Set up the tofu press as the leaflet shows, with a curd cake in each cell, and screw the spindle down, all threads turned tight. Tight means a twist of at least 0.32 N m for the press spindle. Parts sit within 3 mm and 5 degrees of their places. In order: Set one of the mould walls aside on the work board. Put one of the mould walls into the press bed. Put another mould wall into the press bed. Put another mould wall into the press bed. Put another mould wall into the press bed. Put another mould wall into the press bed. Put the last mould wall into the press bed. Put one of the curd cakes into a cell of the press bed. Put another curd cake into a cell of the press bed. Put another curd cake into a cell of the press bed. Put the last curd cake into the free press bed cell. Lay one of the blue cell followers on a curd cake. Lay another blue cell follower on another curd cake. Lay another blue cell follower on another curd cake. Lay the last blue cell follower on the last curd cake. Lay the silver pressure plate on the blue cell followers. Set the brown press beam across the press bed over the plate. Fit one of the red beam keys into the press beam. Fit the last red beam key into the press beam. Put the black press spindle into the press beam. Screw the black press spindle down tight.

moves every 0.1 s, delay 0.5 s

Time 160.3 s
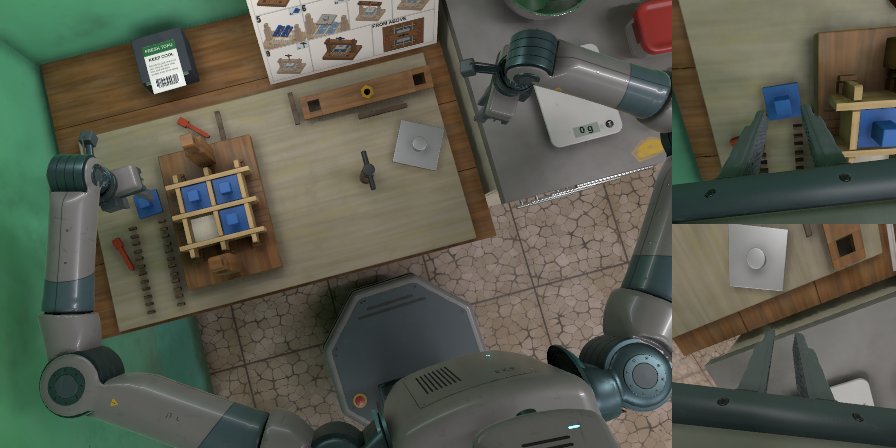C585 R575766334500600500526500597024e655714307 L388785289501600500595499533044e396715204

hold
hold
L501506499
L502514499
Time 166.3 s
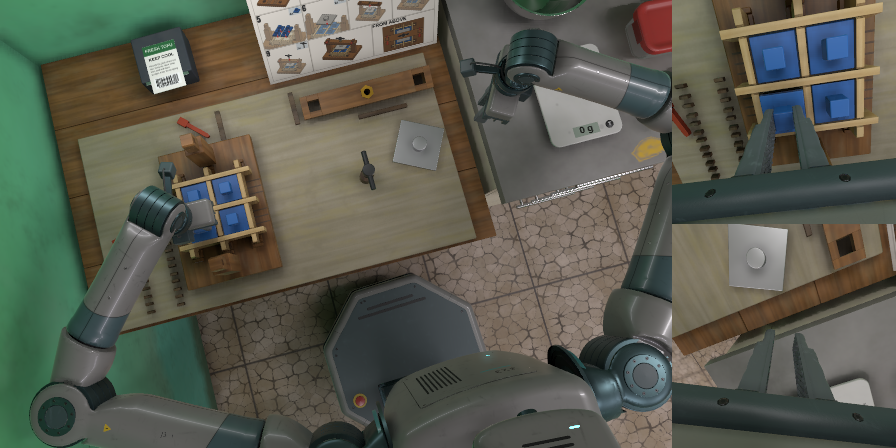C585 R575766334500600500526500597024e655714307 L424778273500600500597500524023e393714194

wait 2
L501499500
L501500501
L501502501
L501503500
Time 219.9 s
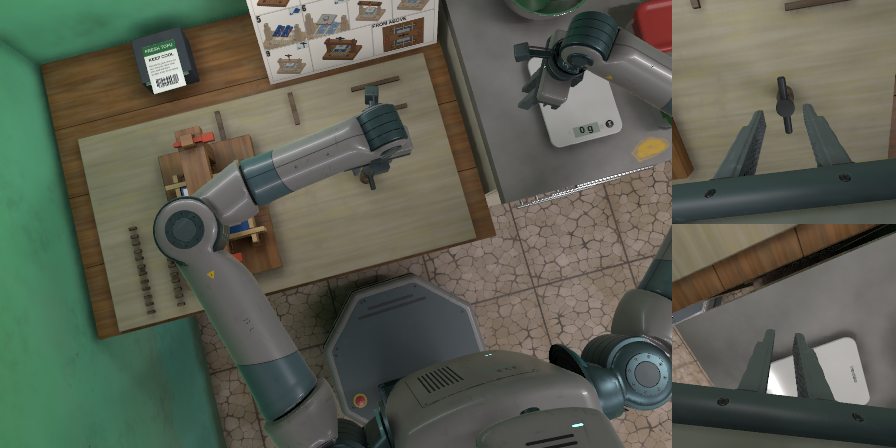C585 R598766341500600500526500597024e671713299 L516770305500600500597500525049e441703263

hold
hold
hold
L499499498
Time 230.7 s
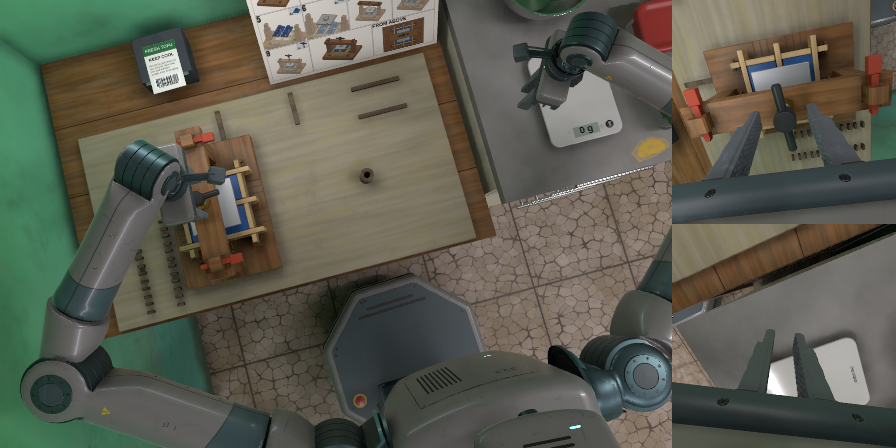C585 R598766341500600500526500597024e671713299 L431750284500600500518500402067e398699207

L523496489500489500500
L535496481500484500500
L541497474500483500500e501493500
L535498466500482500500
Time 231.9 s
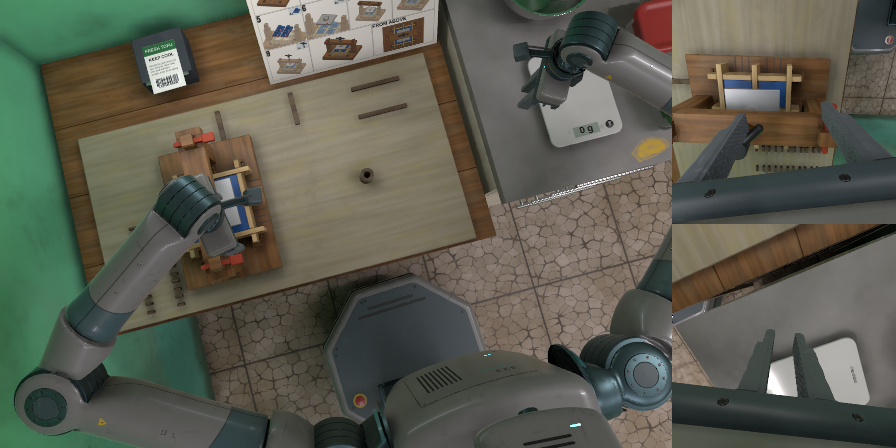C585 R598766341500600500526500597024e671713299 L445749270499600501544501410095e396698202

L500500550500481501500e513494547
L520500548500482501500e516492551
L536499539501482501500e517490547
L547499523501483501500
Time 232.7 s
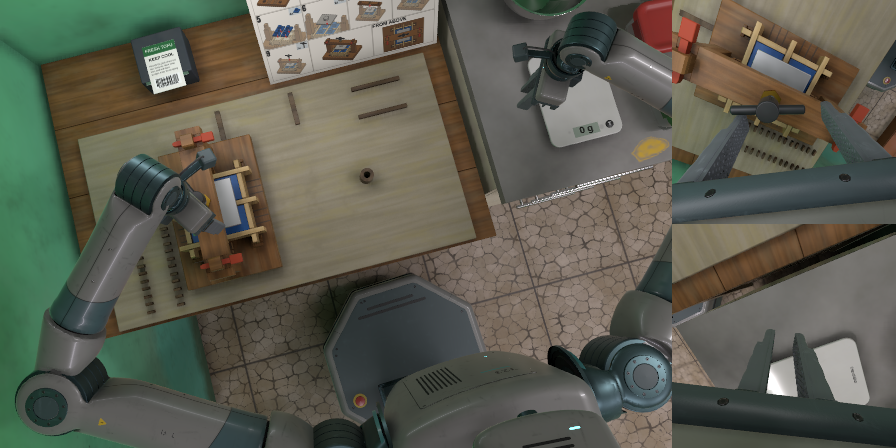C585 R598766341500600500526500597024e671713299 L432749280501600499577499436094e397698205

L498499461500483499500
L479500469500482499500
L465500481499482499500
L458501500499482499500e494501481
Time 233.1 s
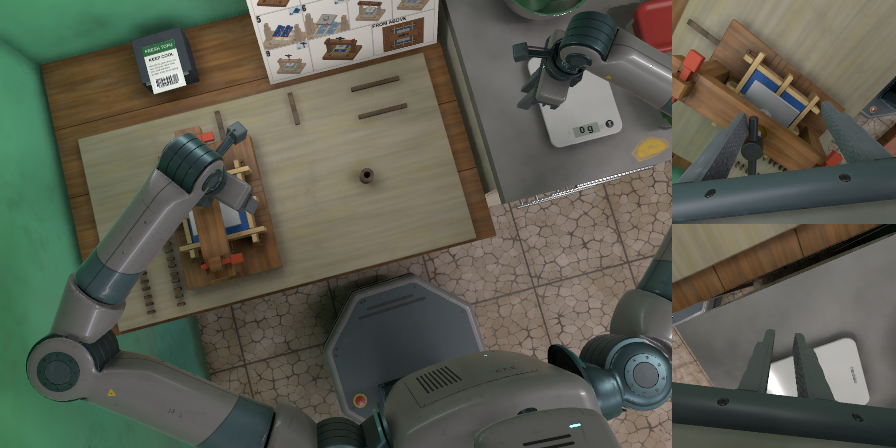C585 R598766341500600500526500597024e671713299 L448750286500600500588500453095e401696215

L458501517499482500500e499500497
L466500535500481500500
L478500547500481501500
L497500552500482501500
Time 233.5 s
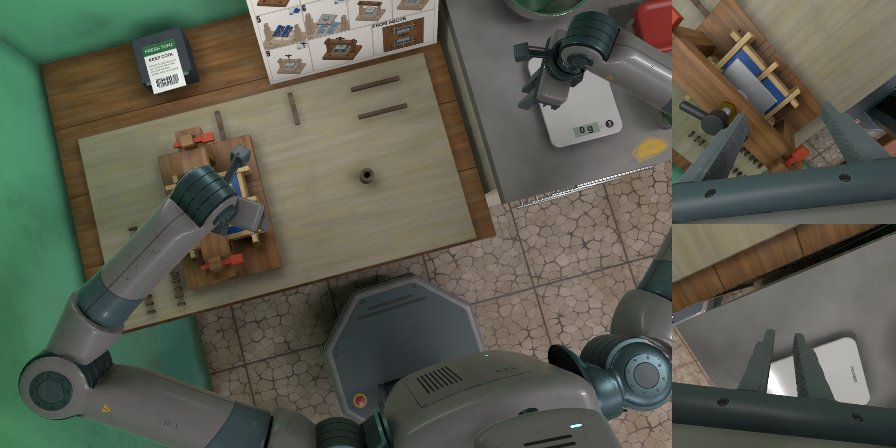C585 R598766341500600500526500597024e671713299 L450750274500600501596500472094e398696208

L515500550500483501500
L532500538501483501500
L542499523501482501500e518494536
L544499503501482501500e512494522
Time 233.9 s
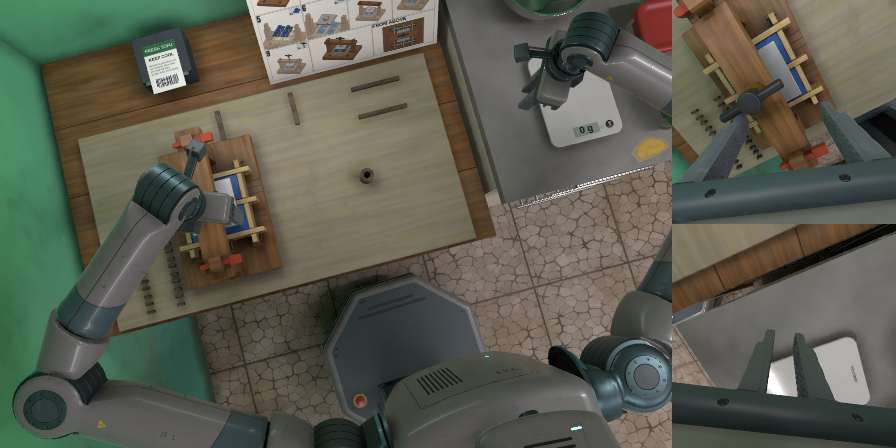C585 R598765341500600500526500597024e671713299 L437750277501600500600499492094e397697204

L540499486501483500500e505494508
L526499471501483500500
L510499463501482499500
L489499463500482499500
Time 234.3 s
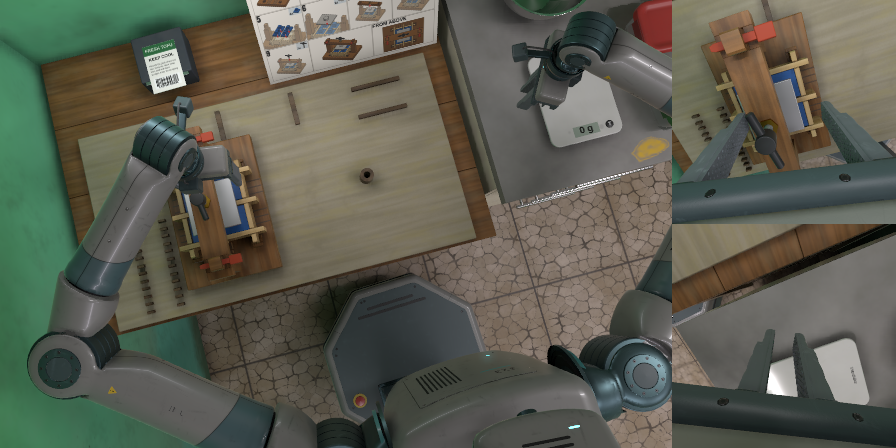C585 R598766341500600500526500597024e671713299 L438750294501600499599500514095e402696218

L471500468500482499500
L457500483499482499500
L451500499499482500500
L453501518499481500500
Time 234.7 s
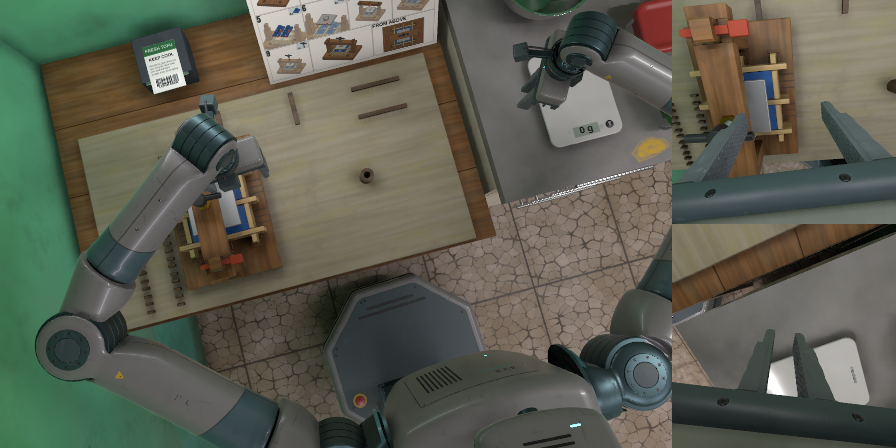C585 R598766341500600500526500597024e671713299 L451750293499600500594501533095e405694222

L460500534499482500500e507498517
L476500545500482501500
L493500550500482501500
L513500545501482501500
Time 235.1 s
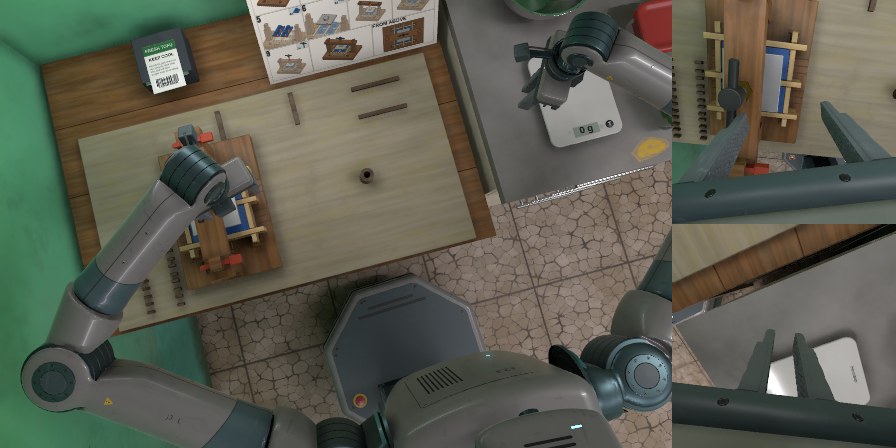C585 R598766341500600500526500597024e671713299 L445750283500600501586499552093e399695211

L527500535501483501500
L537499518501483501500
L539499500501483501500
L532498480501482501500e499496497
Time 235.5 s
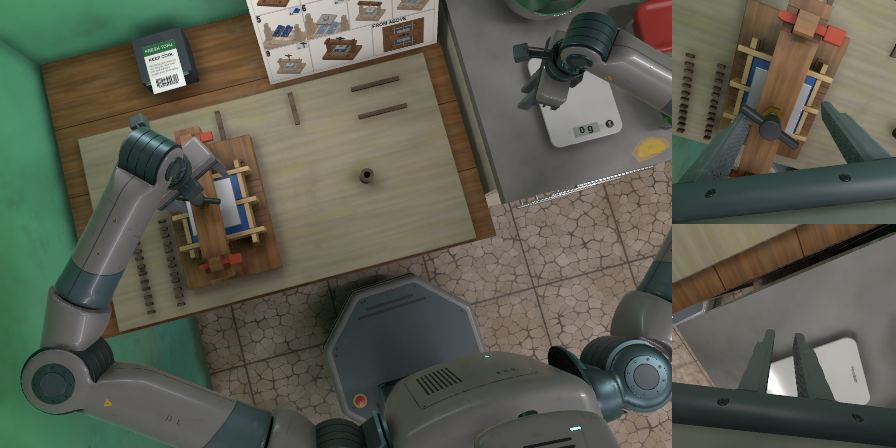C585 R598766341500600500526500597024e671713299 L431751291501600499572500569094e400695213

L520498466501482500500e492496484
L501499458500482500500
L484500457500482499500
L466500466500482499500
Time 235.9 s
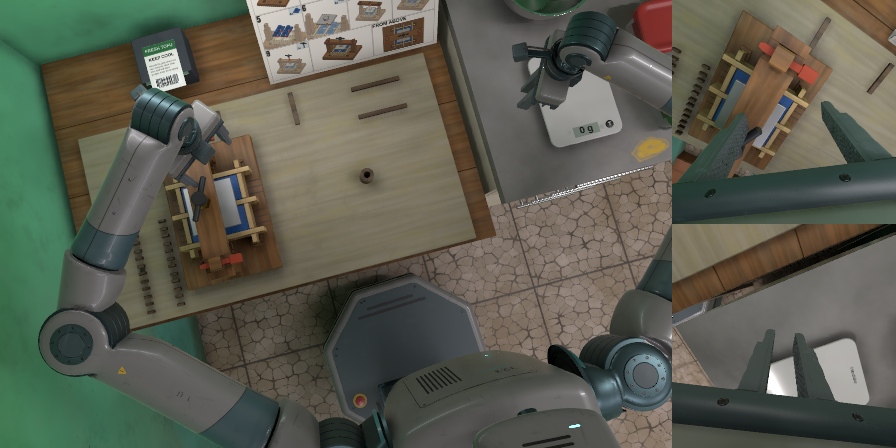C585 R598766341500600500526500597024e671713299 L437751304501600499557500582095e406694225

L454500477499482499500
L452500492499482500500
L457501502499482500500
L468500508500482500500
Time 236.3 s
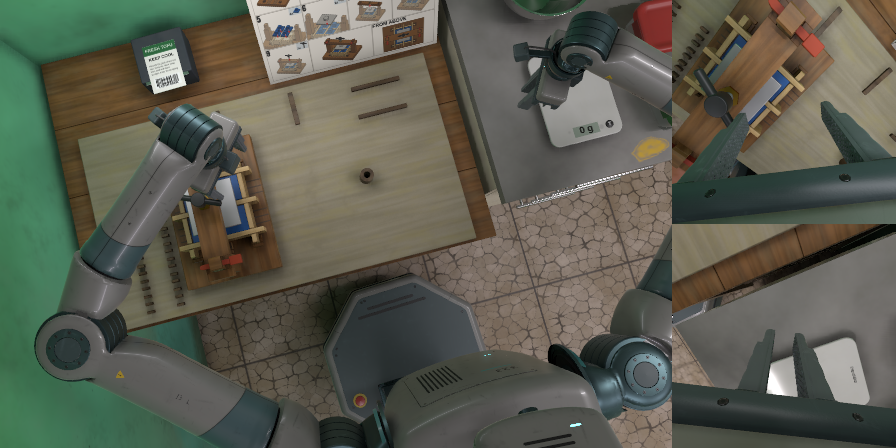C585 R598766341500600500526500597024e671713299 L445751296499600500539500592094e404693221

L478500507500482500500
L494500499500483501500e501496501
L509500490500484501500
L520500483500488501500
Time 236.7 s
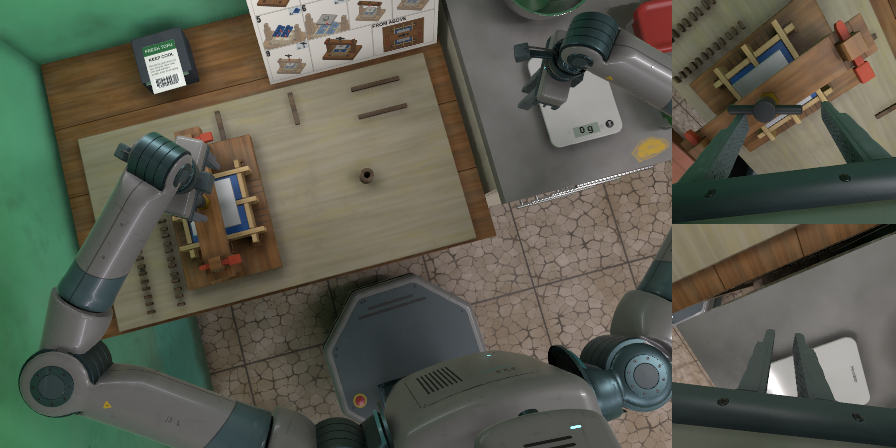C585 R598765341500600500526500597024e671713299 L433751288500600500519500598094e399695210

L523500481
L517501486500498500500
L510500492
hold
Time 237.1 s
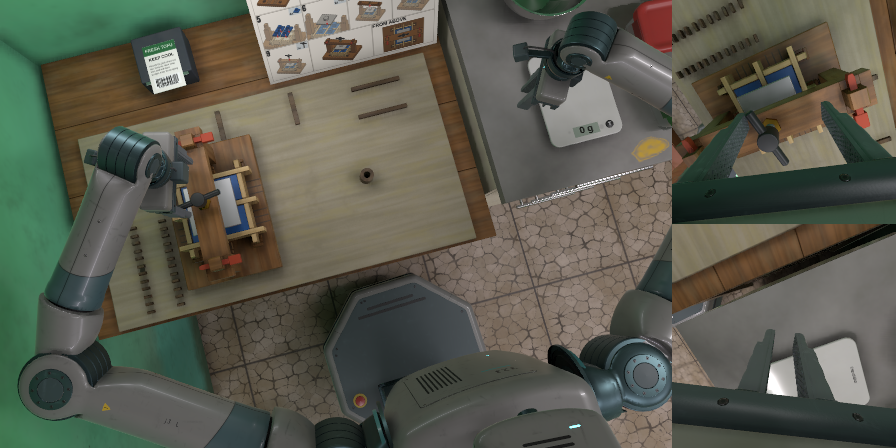C585 R598766341500600500526500597024e671713299 L424752290501600500497500600094e399696209

hold
hold
hold
L500499498
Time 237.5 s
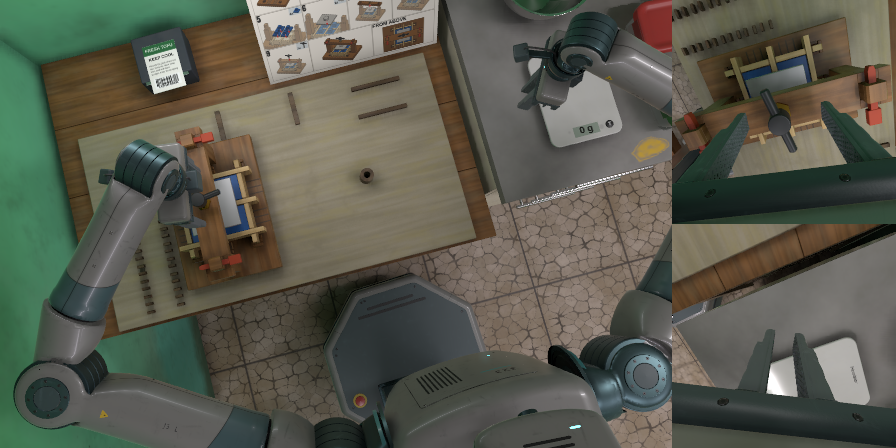C585 R598765341500600500526500597024e671713299 L429752285500600500487500599094e398695206

L499499498501500500460
L499499498501500499460
L500499499501500499460
L500499499500500500462
hold
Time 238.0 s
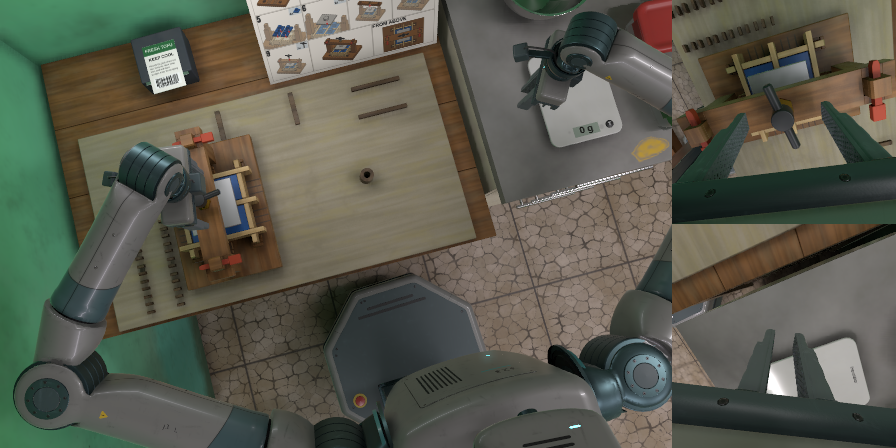C585 R598766341500600500526500597024e671713299 L431752284500600500487500599094e398695206

hold
L500500499500502500500
L500500499500511500500
L500500499500524500500
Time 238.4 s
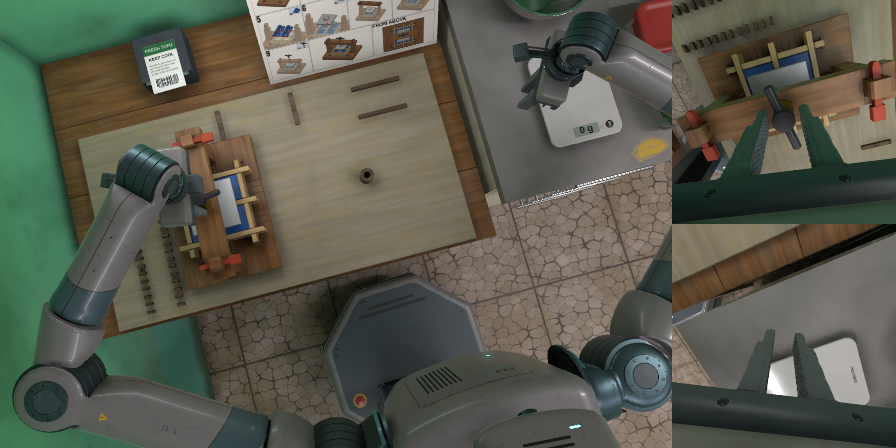C585 R598766341500600500526500597024e671713299 L431752284501600501487500599028e398695205

L500500499500541500500
L500500499500554500500e501502504
L500500499500562500500
L500500499501566500500
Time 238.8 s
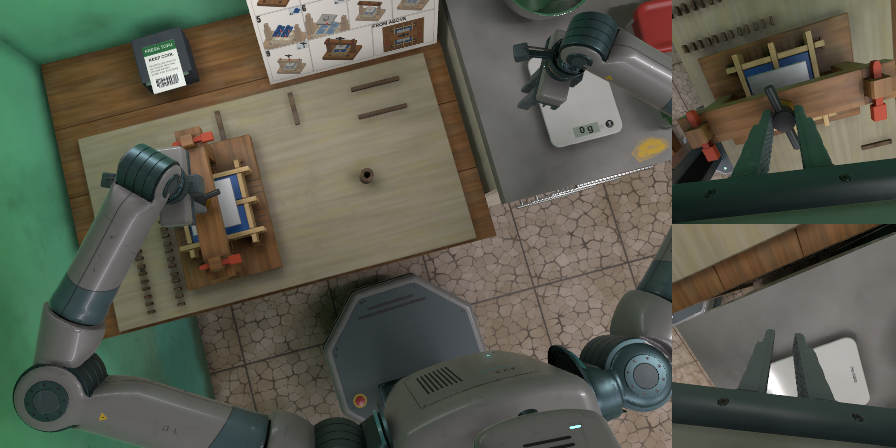C585 R598766341500600500526500597024e671713299 L431752284501600500488500599027e398695205

L500500499501567500500
L500500499501566500500e501503504
L500500499501559500500
L501500499501550501500
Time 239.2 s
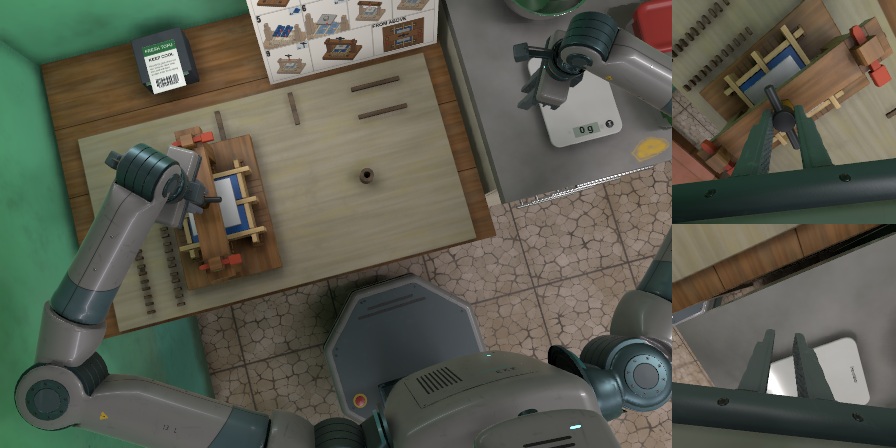C585 R598766341500600500526500597024e671713299 L431752284501600500534500594027e398696206

L501500499501539500500
L500500499501531500500
L500500499500525500500
L500500499500523500500
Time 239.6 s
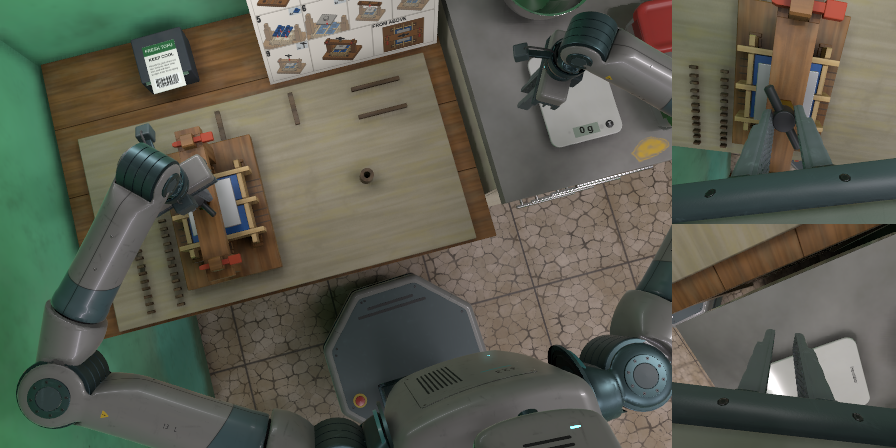C585 R598766341500600500526500597024e671713299 L431752284501600500590499544027e397697206

L500500498500521500500
L500500499500520500500
L500500499500515500500
hold
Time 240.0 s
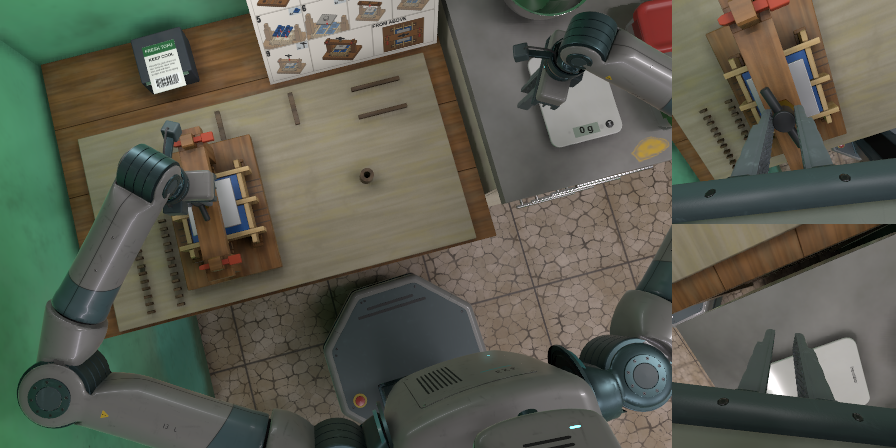C585 R598766341500600500526500597024e671713299 L431752284501600501600499501027e397698206

hold
hold
hold
L500500499500502500529
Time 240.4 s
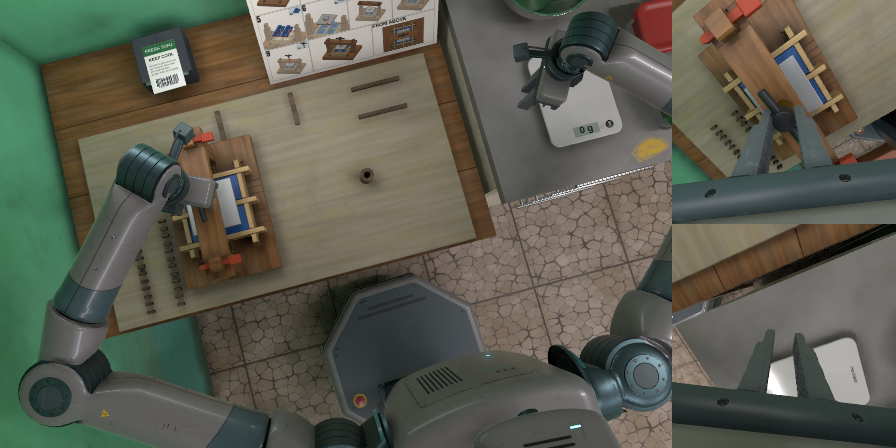C585 R598766341500600500526500597024e671713299 L431752284501600500598499478027e397699206

hold
hold
hold
L501493498e501494501
L501484498
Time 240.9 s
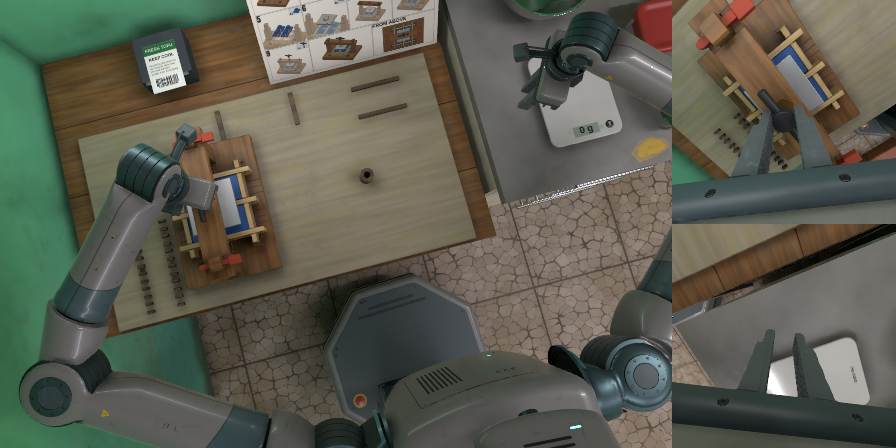C585 R598766341500600500526500597024e671713299 L431752284501600500597499474027e397699206

L502471498500505501500
L505459496500513501500
L508455494500523501500
L509458491500530500500
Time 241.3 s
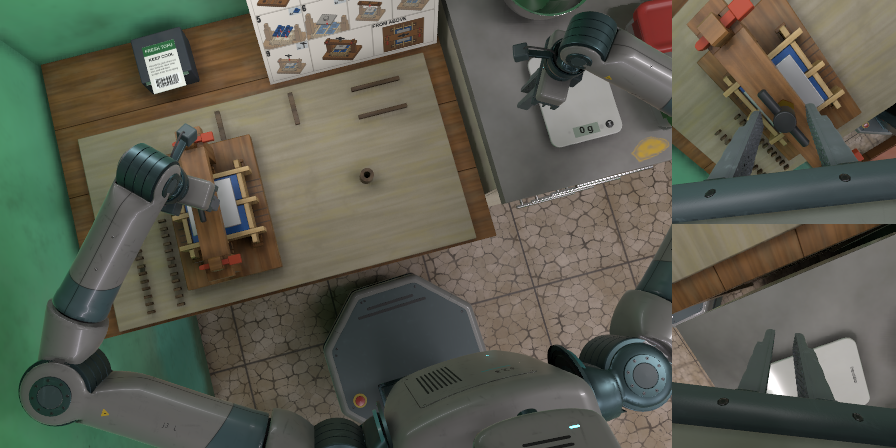C585 R598766341500600500526500597024e671713299 L430753284501600500596499473056e397699206

L509468491500530500500
L507478492500525500500
L505487495500516501500
L503493497
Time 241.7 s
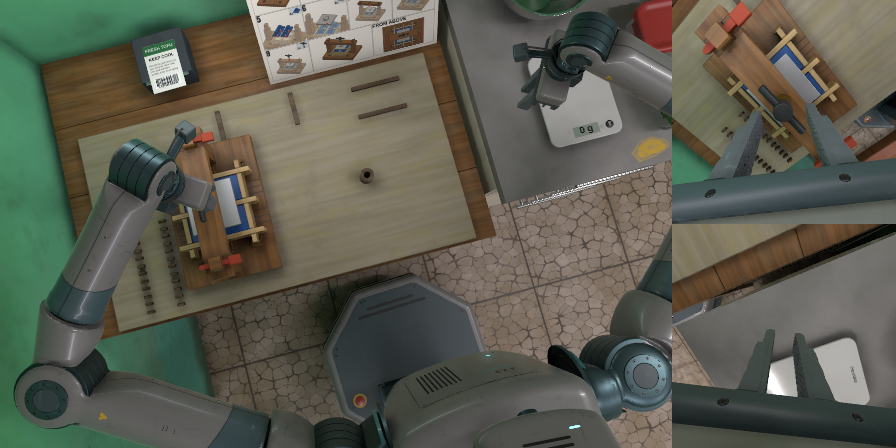C585 R598766341500600500526500597024e671713299 L431743283500600500594500465056e398695207

L502497498500503500500
hold
hold
L500499499
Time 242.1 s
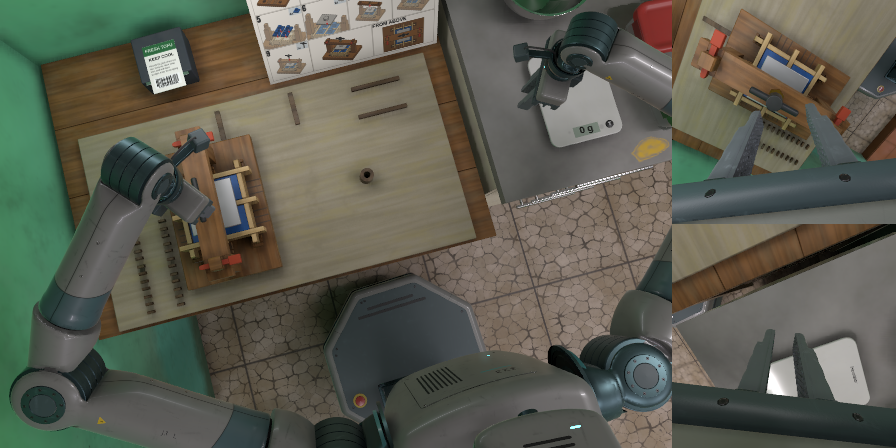C585 R598766341500600500526500597024e671713299 L434733281500600500578500437056e399691207

hold
hold
hold
hold
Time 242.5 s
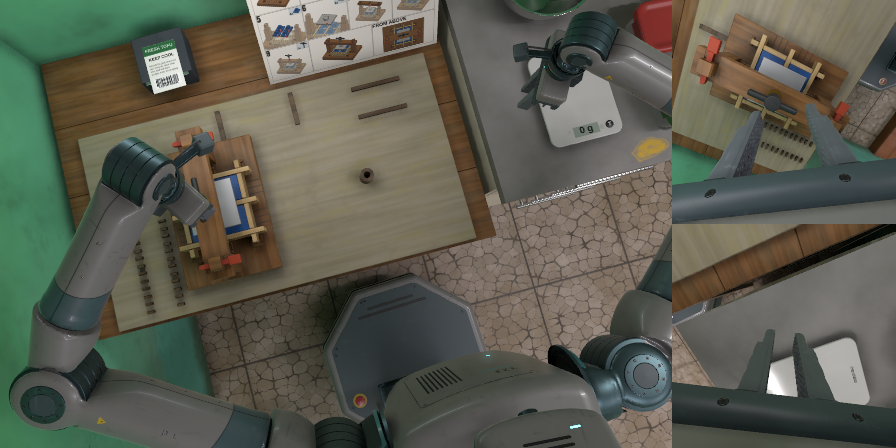C585 R598766341500600500526500597024e671713299 L434732281500600500575500434056e399691207

hold
hold
hold
hold
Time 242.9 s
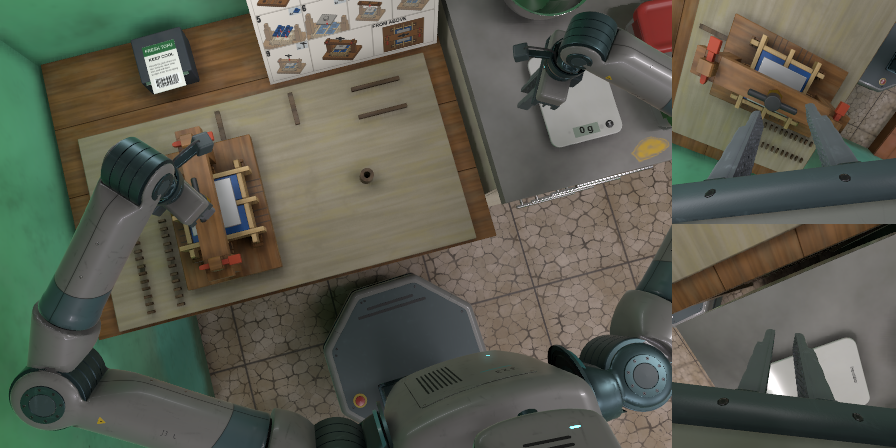C585 R598766341500600500526500597024e671713299 L434732281500600500575500434056e399691207

hold
hold
hold
hold
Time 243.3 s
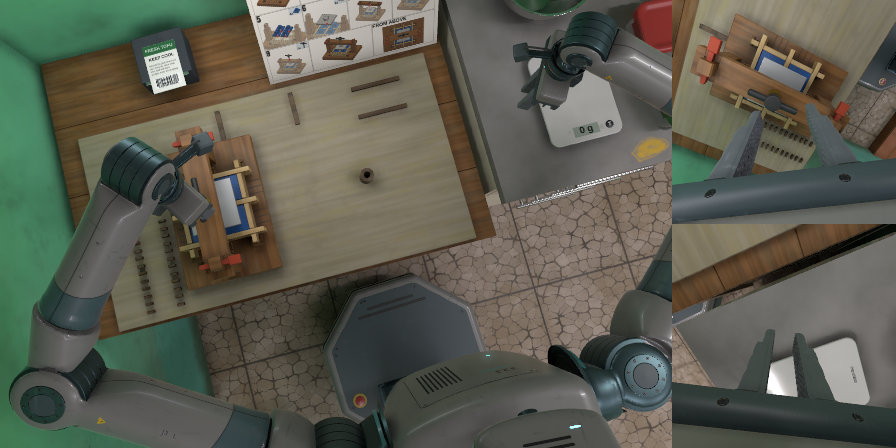C585 R598766341500600500526500597024e671713299 L434732281500600500575500434056e399691207

done
